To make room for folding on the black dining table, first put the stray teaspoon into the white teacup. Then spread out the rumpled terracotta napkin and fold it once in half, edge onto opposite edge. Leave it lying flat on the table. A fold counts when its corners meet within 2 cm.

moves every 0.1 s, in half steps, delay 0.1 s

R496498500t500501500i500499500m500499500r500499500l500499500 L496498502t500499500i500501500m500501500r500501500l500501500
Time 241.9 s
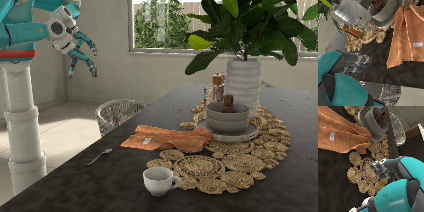C515 R435538489500600500590500543063t510492581i514569582m503570583r492570580l481569568e379502446 L427526541500600500410500457063t510508581i514431582m503430583r492430580l481431568e403480584

R508506504500510500500t500512501i500488501m500488500r500488500l500491504 L508498516500506500500t500488501i500512501m500512500r500512500l500509504
R526516512500524500500t500514501i500487501 L528496538500514498500t500486501i500513501
R530520526500540498500t500512500i500488500m500488500r500489500l500492503 L550494562500524498500t500488500i500512500m500512500r500511500l500508503
R518520540500552498500t500510500i500490500m500489500r500489500l501491501 L565492582500532500500t500495500i500501500m500505500l501506501
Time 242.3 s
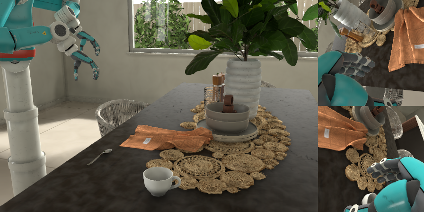C515 R439541491500600500595500532045t510504582i514558583m503559583r492559580l481561571e381506449 L432526546500600500407500464045t510496582i514442583m503441583r492441580l481439571e401478588

R500516546500558500500t500506500i500498500m500497500r500493500 L571490592500536498500t500488499i500506500m500505500r500507500l500507501e460466548
R486510542500560500500t502522495i500489498m500492498r500494500l500494500 L573490592500536498500t500496500i500504500m500505500r500505500
R486510536500562500500t501508499i500495499m500498499r500498500e497534580 L575490590500536498500i500503500l500503500
R498516534500562500500t502520494i500486497m500492499e524524562 L575490590500538498500t500494499i500503499
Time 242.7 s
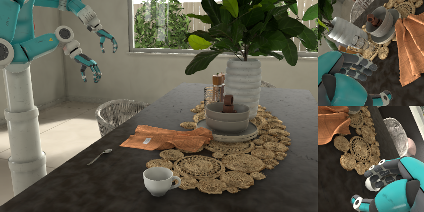C515 R439544500500600500599500489020t511519581i514548582m503550582r492550580l482552572e380519467 L448524565500600500401500489030t510488582i514448583m503448583r492448580l481447572e393472598

R508516530500552498500t499491502i500503501m500500501e536516546 L571490586500536498500t500501500i500501500
R508510520500536498500e532510532 L569488578500532496500
R504506512500524500500e524506522 L562488568502528496500
R500504506500512500500e516504512 L546492554502524496500
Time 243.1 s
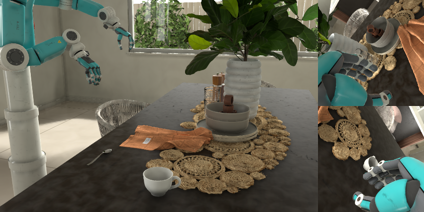C515 R441547506500600500590500456022t510516582i514548583m503549583r492550580l482551572e385522477 L464522584502600499401502513029t510488582i514449583m503449583r492448580l482447572e394470597

L532494542500520498500
L514496524500512500500
R498498498500500500500 L500500506
R498498498
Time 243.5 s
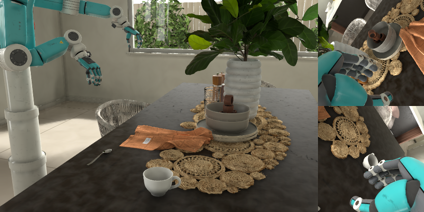C515 R441547507500600500588500453026t510513582i514549583m503549583r492550580l482551572e387523478 L471522591502600499403502525030t510489582i514449583m503449583r492448580l482447572e401477588

hold
hold
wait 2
R496500498
hold
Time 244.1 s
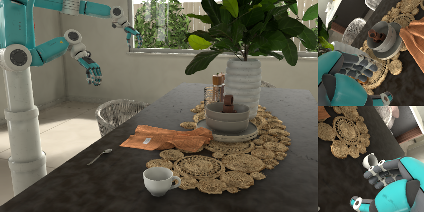C515 R441547506500600500588500453026t510513582i514549583m503549583r492550580l482551572e387523478 L471522592502600499403502525030t510489582i514449583m503449583r492448580l482447572e402477587

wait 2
R498500498 L492500498
R498506498e510508496 L494506498e500514498
R498516498e512518494 L494516496e500528498
R498526498e508528498 L494524496e500536498
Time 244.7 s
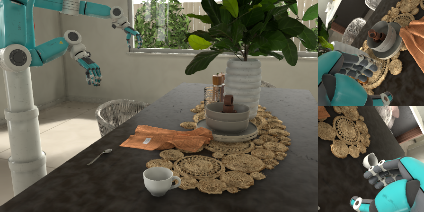C515 R441548506500600500588500453026t510513582i514549583m503549583r492550580l482551572e387523477 L470523592502600500403502525030t510489582i514449583m503449583r492448580l482447572e401478587

R498534500e504536502 L494532498e500544498
R496542500e504542504 L494540498e502552498
R496550500e502544502 L494550498e502556496
R498554498e502544502 L494554498e504556494
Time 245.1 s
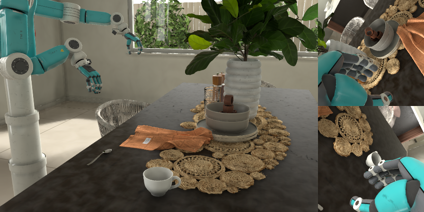C515 R441555506500600500588500453026t510513582i514549583m503549583r492550580l482551572e387531477 L470530592502600499403502525030t510489582i514449583m503449583r492448580l482447572e401488587

R498548498e504544504 L494546496e502552496
R498544500e504544504 L494542496e502550498
R498542500e504542504 L494542498e502548498
R498540498e504542504 L494540498e502544500
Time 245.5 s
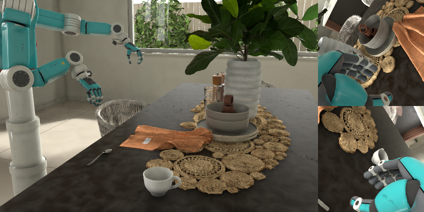C515 R441566506500600500588500453026t510513582i514549583m503549583r492550580l482551572e387540477 L470541592502600499403502525030t510489582i514449583m503449583r492448580l482447572e401499587

R498540498e504542502 L494538498e502544500
R498540500e506542502 L494538498e500546500
R498540500e506542504 L494540498e502546500
R498540498e504542504 L494538498e502546500
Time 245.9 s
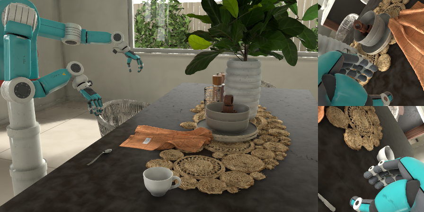C515 R441575506500600500588500453026t510513582i514549583m503549583r492550580l482551572e387549476 L470550592502600499403502525030t510489582i514449583m503449583r492448580l482447572e401509588

R498538498e504542504 L494536496e502544500
R498540500e504542504 L494540498e502546500
R498538500e506542504 L496540498e502546500
R498540500e506544502 L496538498e502546500
